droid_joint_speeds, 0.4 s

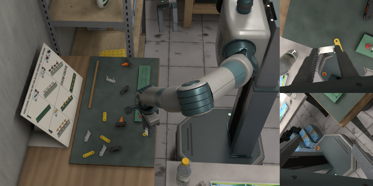R joints 47 83 -56 135 -65 59 -172, 359 -246 135, -8 68 -73, 51 -60 -61, 128. L joints -41 132 14 129 96 -46 87, 446 368 92, 0 1 -100, 48 -88 0, 43. Torso joints 722. Base. Camera 399 1239 1496, 5 -61 -79, -100 -5 -3

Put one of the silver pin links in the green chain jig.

[0.00, 0.00, 0.00, 0.00, 0.00, 0.00, 0.00, 0.00, -0.32, 0.22, 0.48, 0.00, -0.04, -0.10, -0.09, 0.73, 0.000, 0.000, 0.000, 0.000]
